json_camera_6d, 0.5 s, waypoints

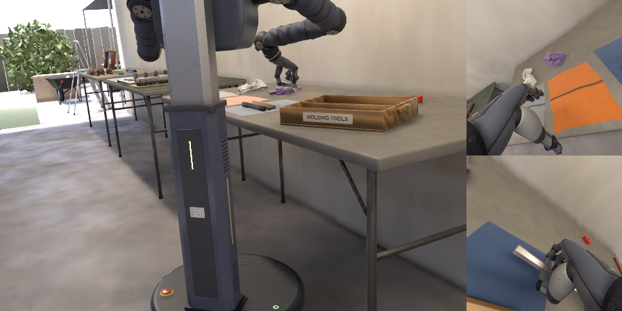R 225 -282 1857, 7 96 26, 95 -14 27, 4, tips 18 33 106, 18 60 109, 6 45 63, -10 43 56, -22 42 51. L -181 -458 2093, 8 97 25, -76 22 -61, 96, tips 15 12 123, 21 -106 124, 4 -106 125, -13 -107 122, -28 -104 102. Base. Camera 1086, -8 -97 -25
{"right": {"position": [0.225, -0.282, 1.857], "rotation": [-0.294, -0.228, 0.928, 0.953, -0.140, 0.268], "gripper": 0.004, "thumb": [0.018, 0.033, 0.106], "index": [0.018, 0.060, 0.109], "middle": [0.006, 0.045, 0.063], "ring": [-0.010, 0.043, 0.056], "little": [-0.022, 0.042, 0.051]}, "left": {"position": [-0.181, -0.458, 2.093], "rotation": [0.640, 0.142, -0.755, -0.764, 0.218, -0.607], "gripper": 0.096, "thumb": [0.015, 0.012, 0.123], "index": [0.021, -0.106, 0.124], "middle": [0.004, -0.106, 0.125], "ring": [-0.013, -0.107, 0.122], "little": [-0.028, -0.104, 0.102]}, "base": [0.000, 0.000, 0.000]}

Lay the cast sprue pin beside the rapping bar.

{"right": {"position": [0.123, -0.262, 1.880], "rotation": [-0.381, -0.223, 0.897, 0.922, -0.167, 0.350], "gripper": 0.000, "thumb": [0.019, 0.038, 0.103], "index": [0.019, 0.054, 0.106], "middle": [0.006, 0.045, 0.063], "ring": [-0.011, 0.042, 0.056], "little": [-0.022, 0.042, 0.051]}, "left": {"position": [-0.181, -0.458, 2.093], "rotation": [0.640, 0.141, -0.755, -0.764, 0.219, -0.607], "gripper": 0.096, "thumb": [0.015, 0.012, 0.123], "index": [0.021, -0.106, 0.124], "middle": [0.004, -0.106, 0.125], "ring": [-0.013, -0.107, 0.122], "little": [-0.028, -0.104, 0.102]}, "base": [0.000, 0.000, 0.001]}
